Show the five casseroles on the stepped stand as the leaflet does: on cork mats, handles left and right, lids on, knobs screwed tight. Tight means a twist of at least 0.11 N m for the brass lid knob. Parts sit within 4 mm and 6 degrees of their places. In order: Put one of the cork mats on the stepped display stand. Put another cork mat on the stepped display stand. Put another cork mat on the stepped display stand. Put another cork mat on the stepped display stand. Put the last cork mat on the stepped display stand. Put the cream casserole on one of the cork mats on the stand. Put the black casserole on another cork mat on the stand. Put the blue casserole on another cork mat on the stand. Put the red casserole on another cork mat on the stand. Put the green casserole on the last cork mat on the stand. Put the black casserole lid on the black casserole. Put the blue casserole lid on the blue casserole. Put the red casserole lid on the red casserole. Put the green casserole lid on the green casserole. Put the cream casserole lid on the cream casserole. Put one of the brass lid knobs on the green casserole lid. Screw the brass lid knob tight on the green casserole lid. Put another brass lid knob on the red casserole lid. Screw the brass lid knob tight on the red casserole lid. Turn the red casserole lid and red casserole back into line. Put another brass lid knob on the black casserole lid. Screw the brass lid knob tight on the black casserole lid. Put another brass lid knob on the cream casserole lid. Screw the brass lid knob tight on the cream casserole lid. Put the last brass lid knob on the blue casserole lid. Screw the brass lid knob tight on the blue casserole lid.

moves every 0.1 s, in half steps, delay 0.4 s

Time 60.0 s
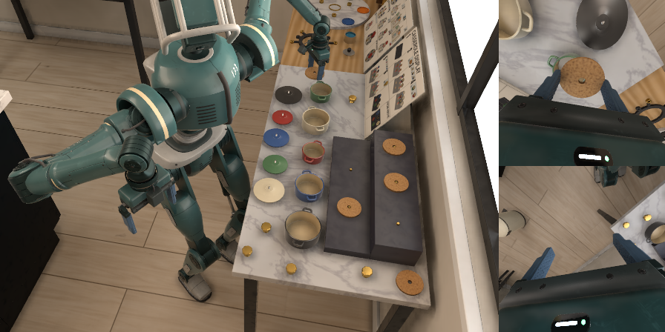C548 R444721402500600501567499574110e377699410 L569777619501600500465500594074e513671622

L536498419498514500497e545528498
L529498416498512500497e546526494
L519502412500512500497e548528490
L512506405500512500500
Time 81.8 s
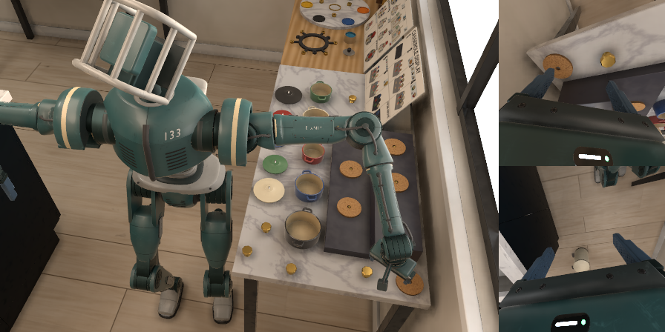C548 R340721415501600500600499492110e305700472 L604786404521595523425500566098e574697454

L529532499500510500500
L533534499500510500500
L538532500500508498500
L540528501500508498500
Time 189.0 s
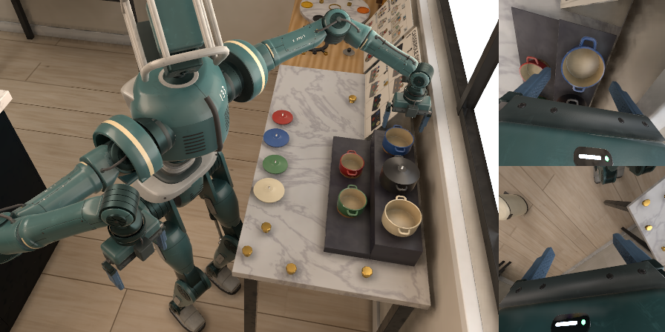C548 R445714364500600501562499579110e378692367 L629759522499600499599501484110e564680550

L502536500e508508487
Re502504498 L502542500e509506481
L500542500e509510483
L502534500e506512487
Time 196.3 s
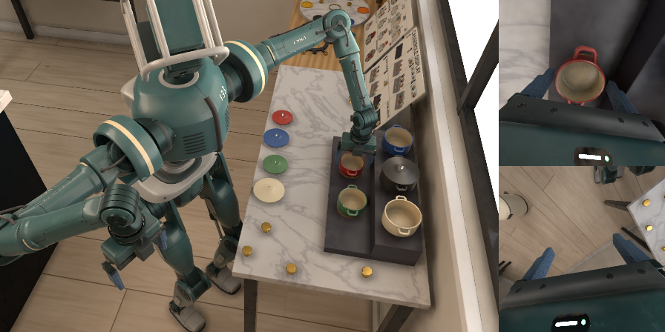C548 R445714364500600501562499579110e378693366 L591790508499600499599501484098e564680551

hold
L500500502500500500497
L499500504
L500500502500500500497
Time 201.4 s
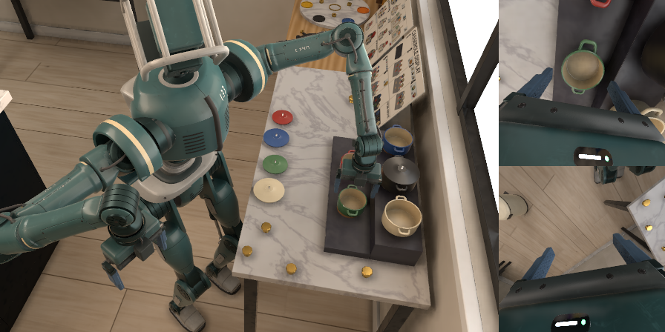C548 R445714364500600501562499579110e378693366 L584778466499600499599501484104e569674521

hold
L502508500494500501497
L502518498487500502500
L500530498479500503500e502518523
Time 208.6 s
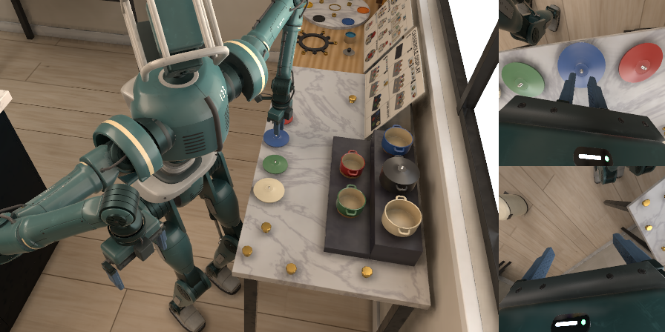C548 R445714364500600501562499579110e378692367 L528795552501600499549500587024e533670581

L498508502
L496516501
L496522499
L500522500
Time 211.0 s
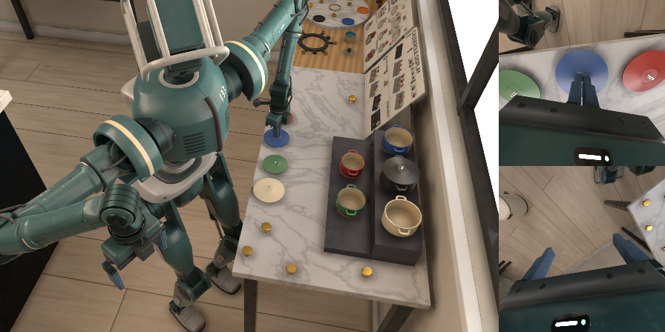C548 R445714365500600501562500579110e378692367 L527800552500600499549500587005e535677582

L550488490500492500500
L553492489500492500500
L555492489500492498500
L555492489500492498500
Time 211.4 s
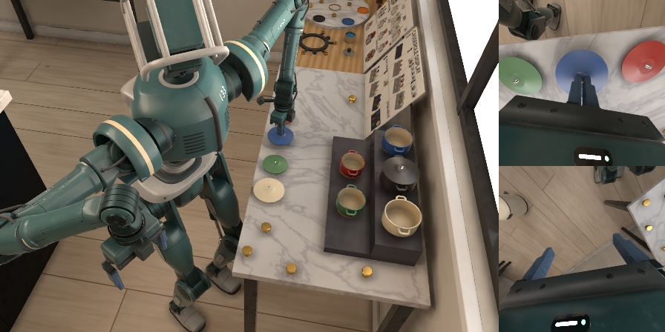C548 R445714364500600501562499579110e378692367 L531796551500600499546501589005e535672581

L555490485500492500500
L551488484500492500500
L547486486500490498500
L543486487498492498500e510494488
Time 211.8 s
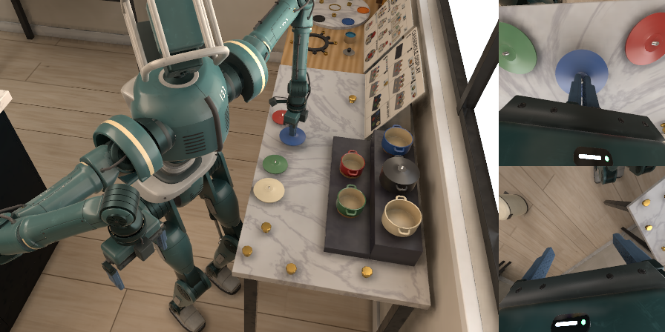C548 R445714364500600501562499579110e378692367 L543794548500600500541500591005e538670577

Re500500500 L538488490498494500500e510494488
L532490491500494500500e507500493
L526492492500494500500e503502496
L519494495500496500500
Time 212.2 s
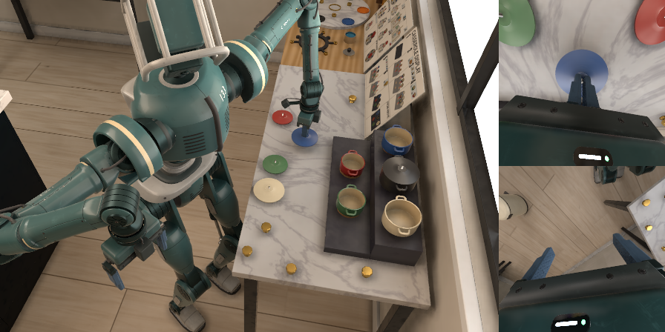C548 R445714364500600501562499579110e378692367 L554792545501600500534500594005e541669575

L513496496500498500500
L509496497
hold
hold
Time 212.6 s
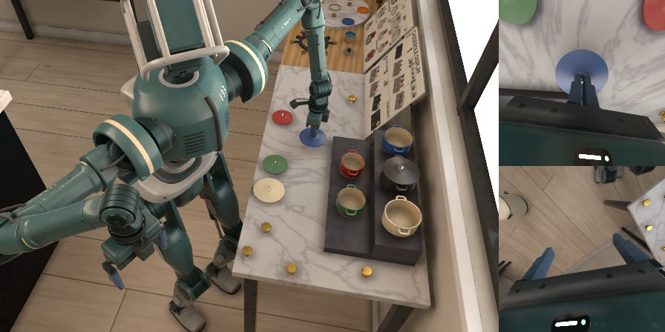C548 R445714365500600501562499579110e378692367 L561791544500600499530501595005e543668573

hold
L502494498500498500500
L509490497
L515486496
L519482493500498500500
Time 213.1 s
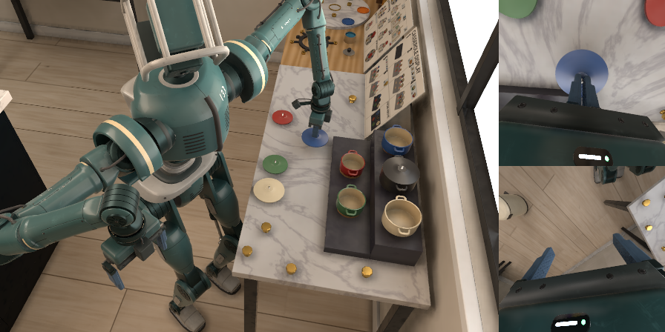C548 R445714364500600501562499579110e378693367 L562790543500600499530501595005e543669573

L522478492500496500500
L526474492
L532468489500496498500
L536464490500496500500
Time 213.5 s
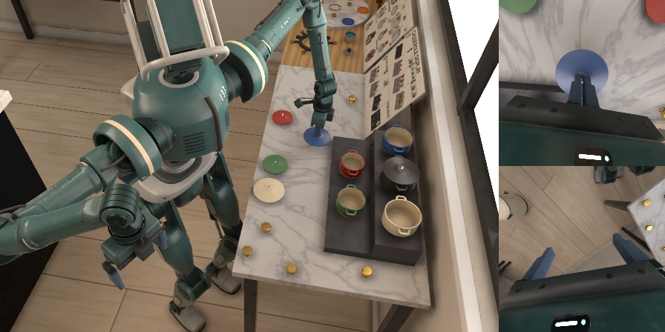C548 R445714364500600501562499579110e378693367 L564788543500600499529501596005e542668573

L540462489500496500500
L543462487500494500500
L539462484500494500500
L540462482
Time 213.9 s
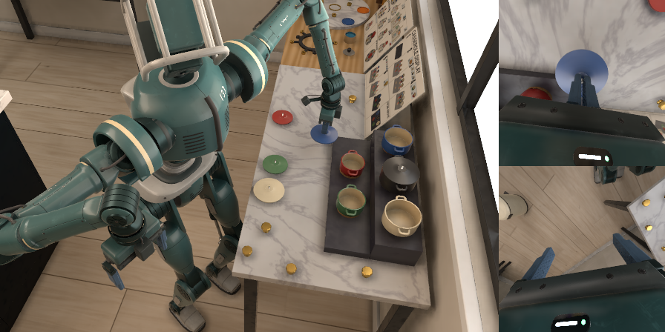C548 R445714364500600501562499579110e378693367 L571782540501600500526500597005e541666573

L543464483500496498500
L545468483500494500500
L547470486500496500500
L547470486
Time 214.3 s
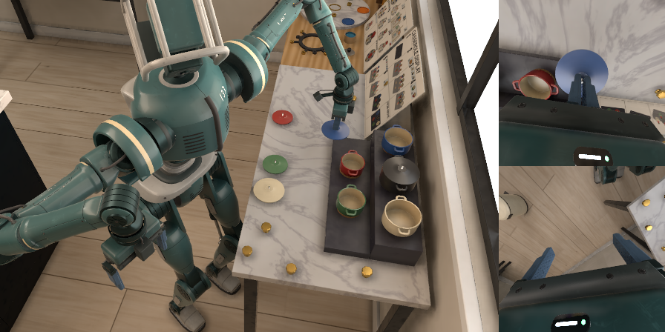C548 R445714364500600501562499579110e378693367 L580774537500600500522500597005e540665573

L545470483500496498500e515516494
L546470481e517518493
L550472482500496500500e522524492
L552476482e524528490
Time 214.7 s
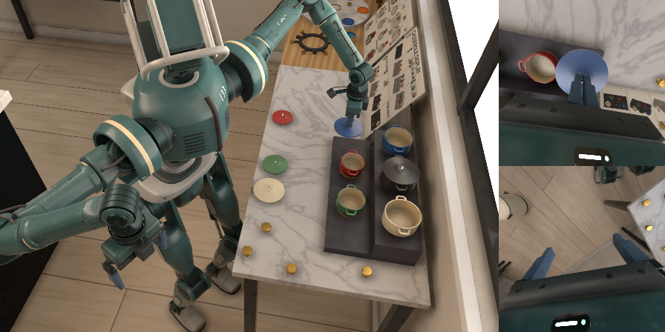C548 R445714364500600501562499579110e378693367 L590767534500600500520500598005e542668574

L553482485e527526484
L555486487500498498500e531514475
L555490487e533500463
L558492483e534494453
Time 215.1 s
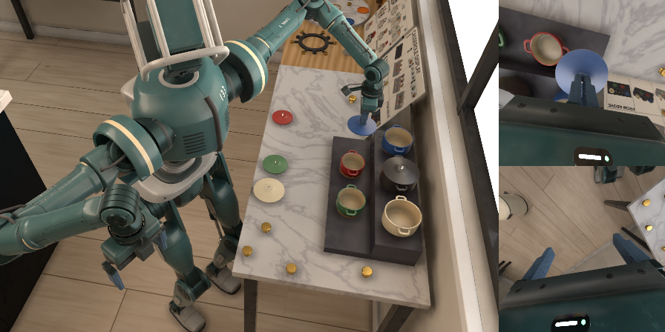C548 R445714364500600501562499579110e378692367 L600761530500600500517500599005e546673572

Re500502500 L558496481e535494447
L554498481e535496447
L549500484e531500450
L545500485
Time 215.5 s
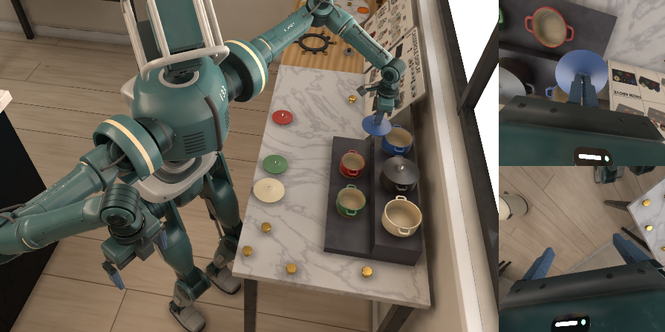C548 R445714365500600501562500579110e378692367 L612759528500600500516500599005e552676567

L539500486498500500500
L532502489
L521506495
L511508498
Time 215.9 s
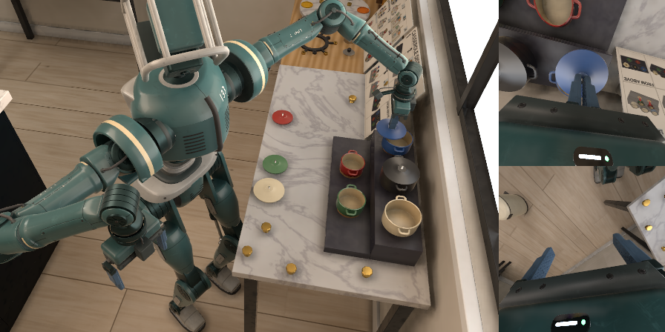C548 R445714365500600501562499579110e378692367 L624760524500600500516500599005e560675555

L504508499
L502504498
hold
hold
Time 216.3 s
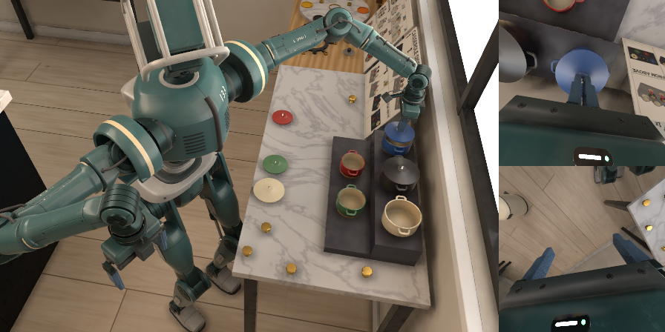C548 R445714364500600501562499579110e378692367 L630761522500600499516501599005e564678548

L500498500
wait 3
L498500500
L498504498
L498508500
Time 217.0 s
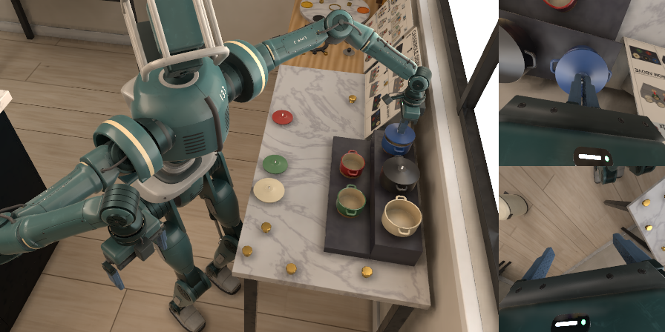C548 R445714364500600501562499579110e378692367 L630763522500600499516501599005e565679547

L500508498
L500508500
L500508500
L498506500
L498502500
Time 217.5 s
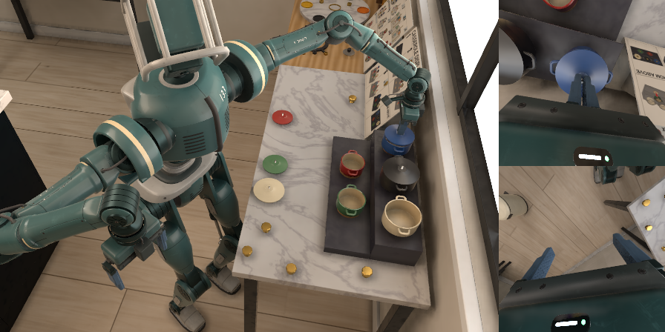C548 R445714364500600501562499579110e378692367 L630764521500600499516501599005e565679547

hold
hold
hold
hold
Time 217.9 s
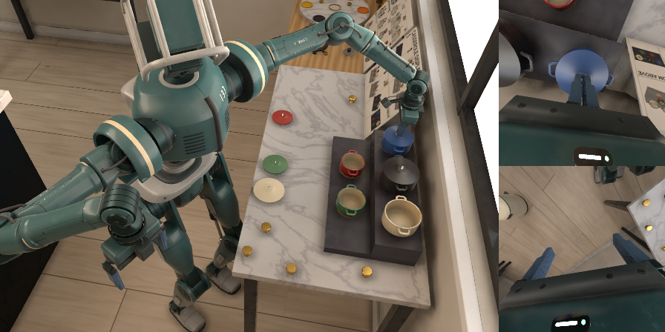C548 R445714364500600501562499579110e378692367 L630766521501600499516501599005e566680546

hold
L500502502500500500519
L500500502
hold
L500500500
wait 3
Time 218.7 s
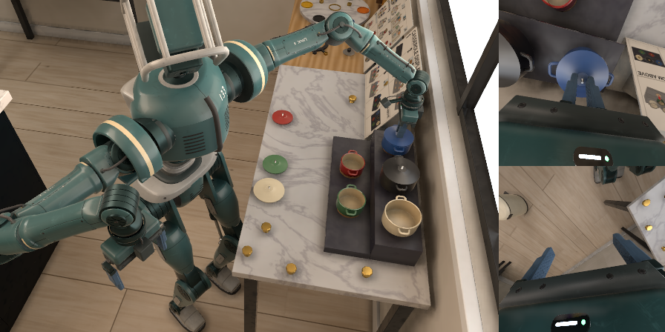C548 R445714364500600501562499579110e378692367 L630766522501600499516501599022e565680546

hold
L500498500
hold
L498498500
L498496500
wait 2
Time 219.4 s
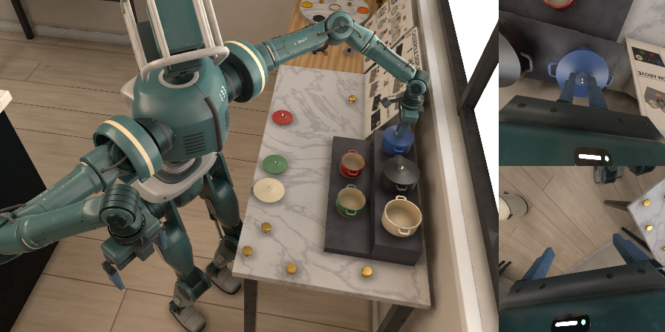C548 R445714364500600501562499579110e378692367 L630766521501600499516501599024e565680546

hold
L500486498
L498472500
L488464508500502500500
L472468520
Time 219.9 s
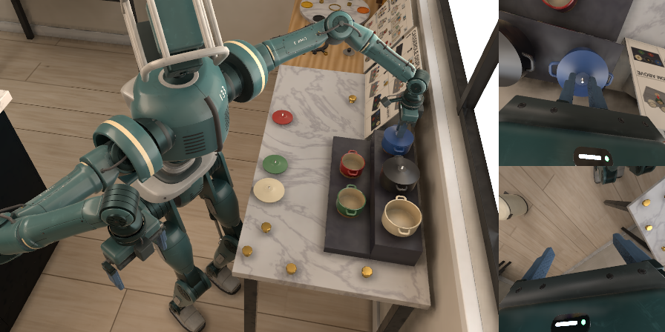C548 R445714364500600501562499579110e378692367 L630765521501600499516501599024e565680547

L451484536500504500500
L435502548500506500500
L440510545500506500500
L450508534
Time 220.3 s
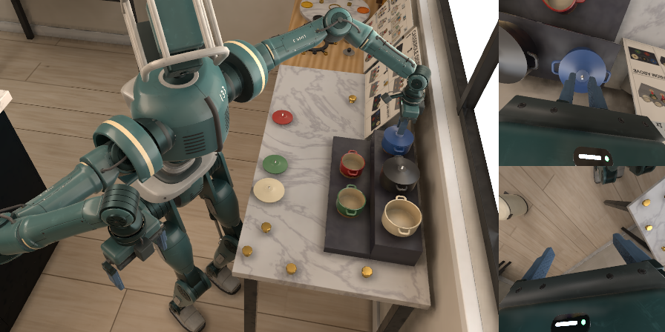C548 R445714364500600501562499579110e378692367 L629760522501600499516501599024e564677549

L456506529502504502500
L457506527502506502500e467512539
Re500500500 L457508527e470474523
L456506531500504500500e470444509
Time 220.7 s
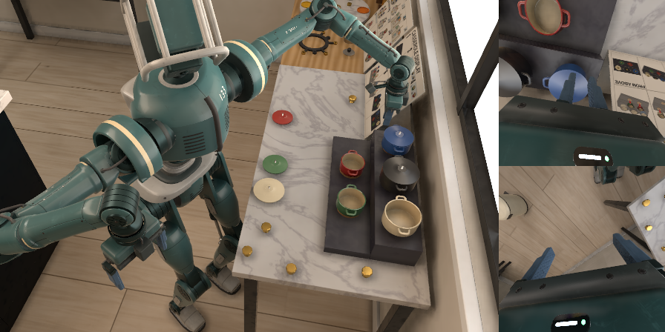C548 R445714365500600501562499579110e378692367 L617759531501600499520501598024e554678566

L452508534500504500500e469440505
L442518543500506500500e464446506
L432530553500506502500e462452508
L427536557500508502500
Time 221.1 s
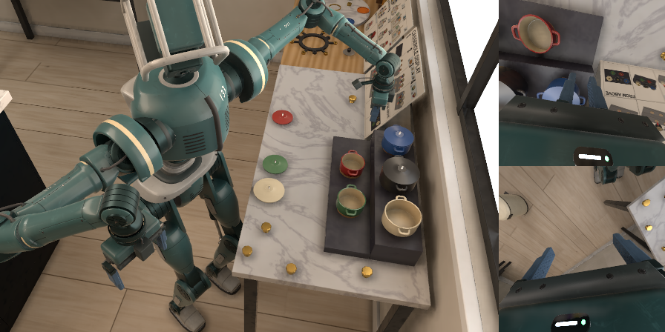C548 R445714365500600501562499579110e378692367 L607761537501600499523501597024e547680574

L427540557502508500500
L428542555502510500500
L428542553500510502500
L428544551500510502500
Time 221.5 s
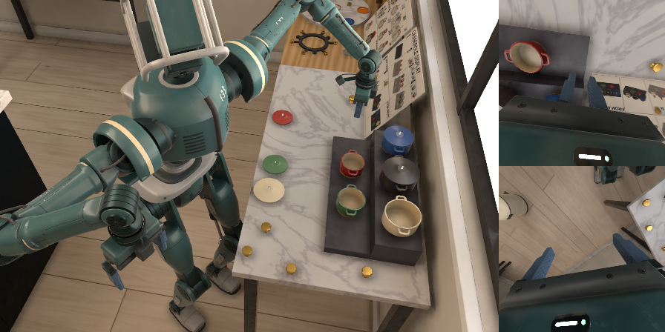C548 R445714364500600501562499579110e378693366 L595765546501600499527501596024e539668576

L431542549500508500500
L429542547500508500500
L429540549502510500500
L429538547502510500500
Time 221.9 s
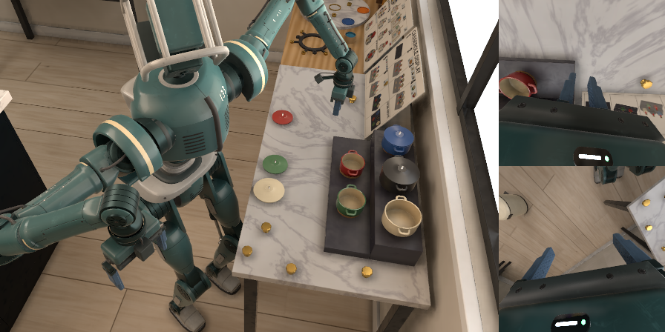C548 R445714364500600501562499579110e378693366 L579774558501600499534501594024e532662577

L430536543500508500500
L425534538500508500500
L419532537500506500500
L424526532500506502500e513506496
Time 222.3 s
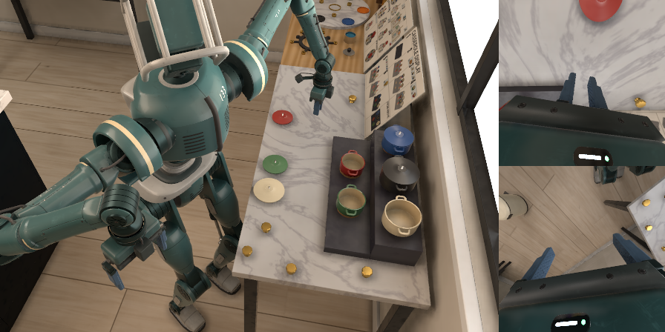C548 R445714364500600501562499579110e378693366 L563783568501600499541501591024e529661579

L435520525e519506493
L448518522502504500500e519510493
Re500500500 L463518514e521514495
L481514507e521514495
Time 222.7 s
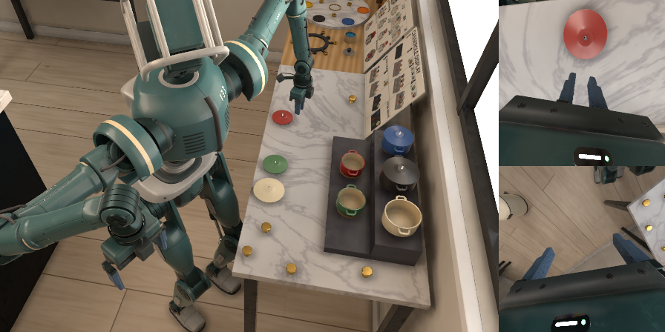C548 R445714364500600501562499579110e378693367 L546791577501600499546500589024e529663580

L493510503e519512493
L500508500e513508494
L500502500e504504499
hold
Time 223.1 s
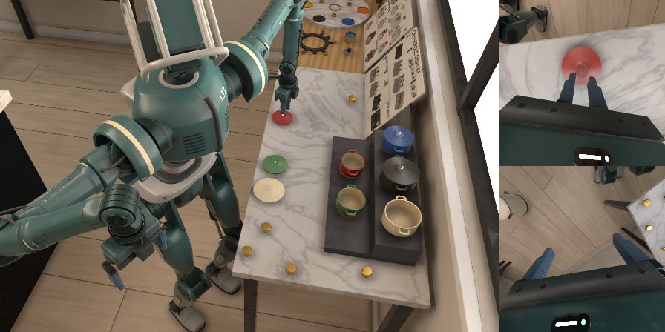C548 R445714364500600501562499579110e378693366 L535795582501600499549500587024e533665578

hold
L502508498e511508496
L503514496e522516492
L501518496e524520492
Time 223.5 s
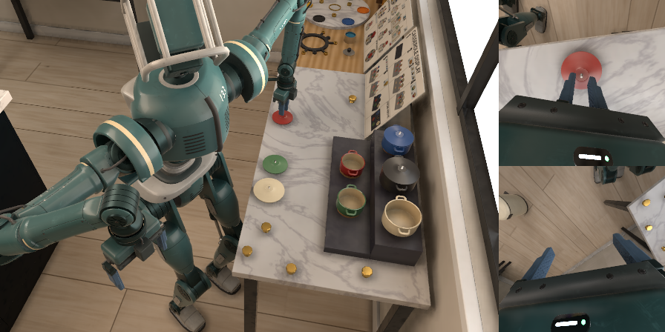C548 R445714364500600501562499579110e378692367 L534796582501600499549500587024e536666577

L500518500e519520495
L498514500e513516498
L500508500e506508499
L500504500e502504500
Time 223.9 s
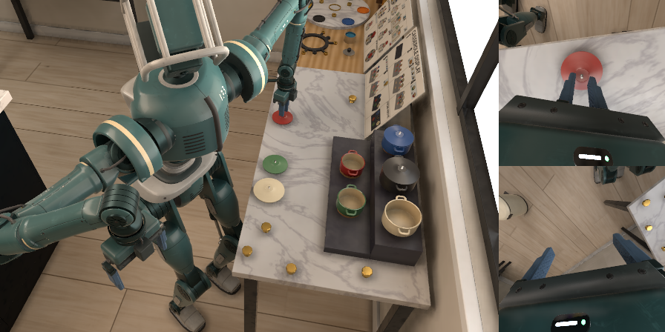C548 R445714364500600501562499579110e378692367 L534798582500600499549500587024e538668577

Le502504500
hold
hold
hold
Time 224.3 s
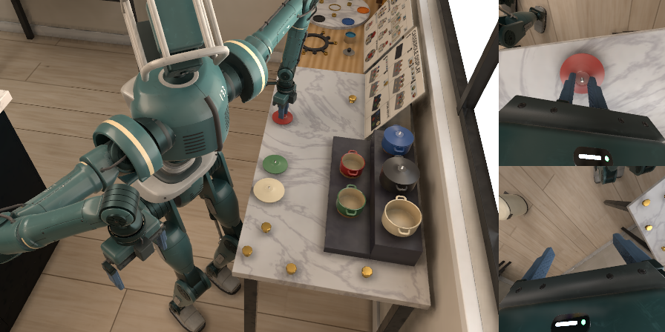C548 R445714364500600501562499579110e378692367 L534801582500600499549500587024e541671576

L500504500500500500476
hold
L502504502500500500500
hold
hold
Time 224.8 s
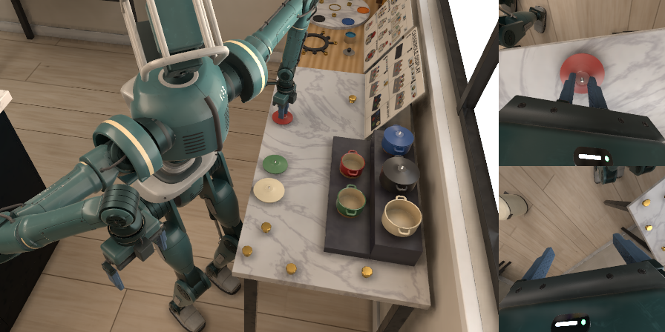C548 R445714364500600501562499579110e378692367 L534801582501600499549500587024e541671576

hold
hold
hold
L502498502
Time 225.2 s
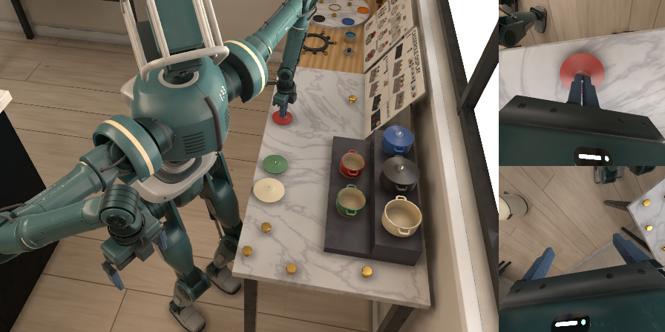C548 R445714364500600501562499579110e378692367 L534801581500600499549500587005e541671576

L502490502
L504480499
L505474495
L513474486500498500500
L520478475500496500500
L530480467500494500500
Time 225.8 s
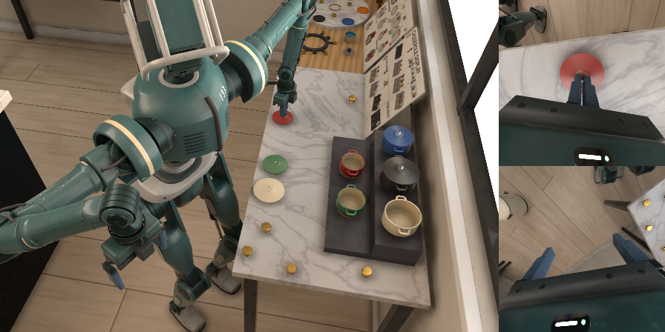C548 R445714365500600501562500579110e378692367 L534800582500600499549501587005e540670576

L533482459500494500500
L534484455500494500500
L536488455500494500500
L536488453500494500500
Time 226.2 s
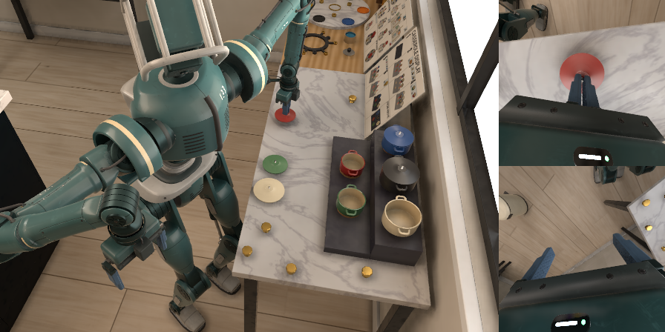C548 R445714365500600501562499579110e378692367 L537795579501600499547500588005e539665574

L534486453498492500500
L536486453498494500500
L536488457500494500500
L533488459500494500500
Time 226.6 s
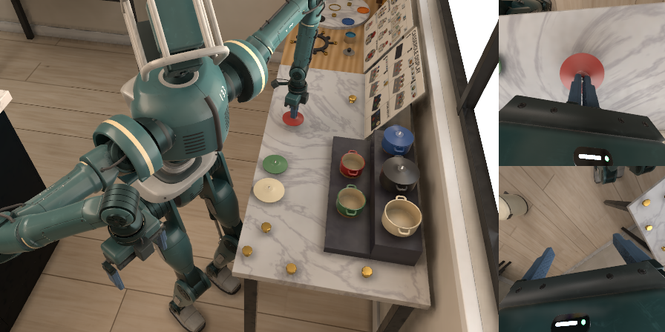C548 R445714364500600501562499579110e378692367 L545792570500600500543500590005e546662565

L536488457500494500500
L536484457500492500500
L533480459500492500500
L534480457498494500500
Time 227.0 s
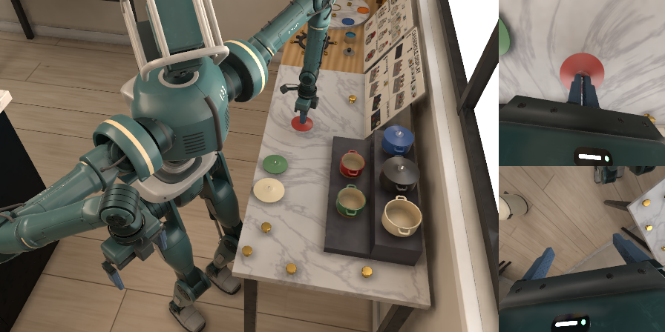C548 R445714365500600501562500579110e378692367 L553789560500600499539501592005e551659557

L536480453498494498500
L536480453500494498500
L530478454500494500500
L528478454500494500500e496488485
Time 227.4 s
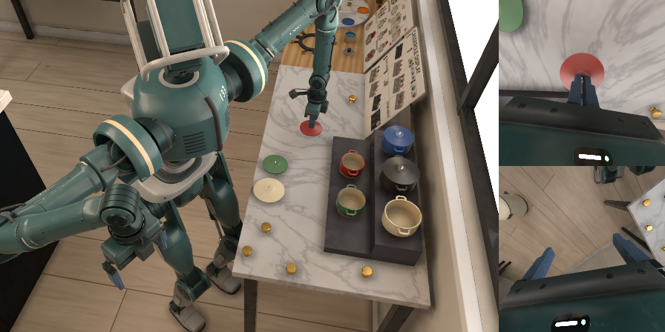C548 R445714364500600501562500579110e378692367 L560786551500600500533500594005e553656550

L530476452500494500500e493490493
L530478452500492500500e494492499
L532478453498492500500e495496503
L530480454498494500500e497500508
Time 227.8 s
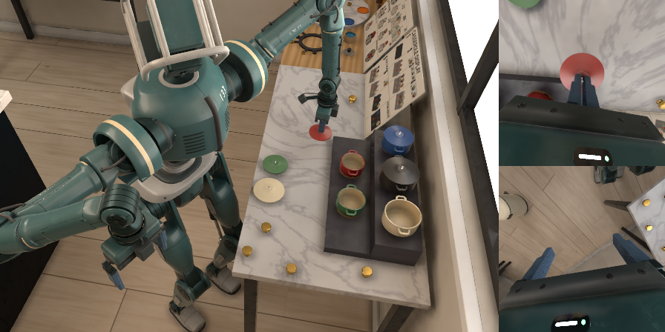C548 R445714364500600501562499579110e378692367 L567782541500600499529500596005e554653544

L528482452500494500500e500506510
L533488451e506516513
L536494453500496500500e512526514
L540496456498496500500e515526505
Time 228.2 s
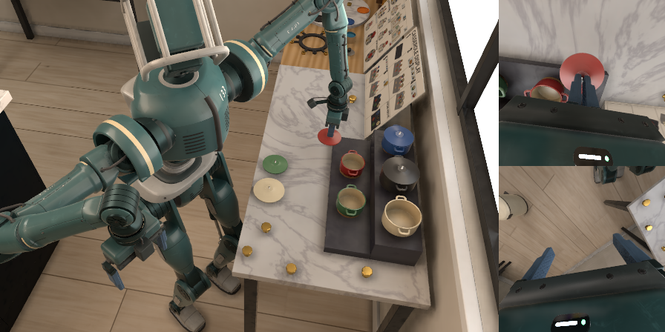C548 R445714364500600501562499579110e378692367 L574777530500600499524501597005e553651543

L540498458498496500500e518520489
L531500461500496500500e517516481
L527500462500496498500
L526502468
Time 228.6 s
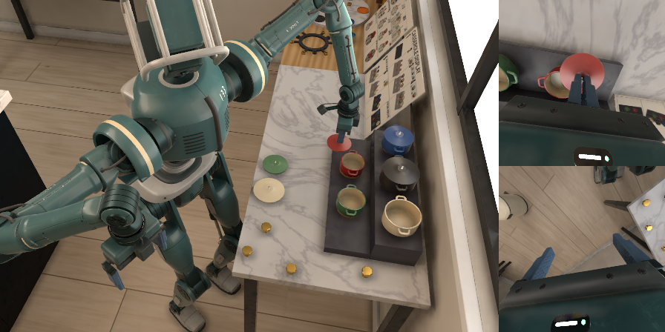C548 R445714364500600501562499579110e378692367 L581775520500600500520500598005e554654545

L523506473498498500500e515520492
L513510484e514522502
Re500502500 L505514493e510520504
L502512498e506514501
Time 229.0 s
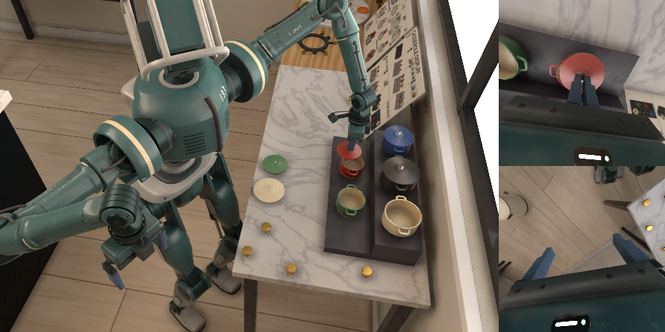C548 R445714364500600501562499579110e378693367 L589775511500600500517500599005e558658542

L502506500e504508501
Le502504498
L500500500
hold
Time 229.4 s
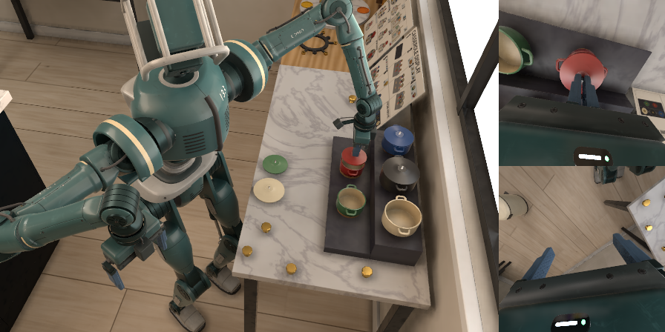C548 R445714365500600501562499579110e378692367 L592777507500600499516501599005e561662541

hold
L498502500
L498506500
L498508500502500500500
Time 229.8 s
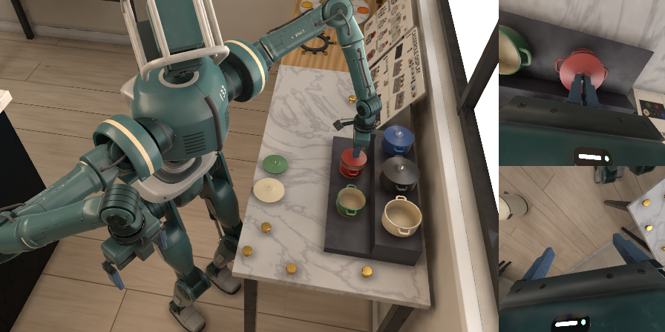C548 R445714364500600501562499579110e378692367 L593778507500600499516501599005e561663541

L498506500
L496506499
L498506502
L500508500
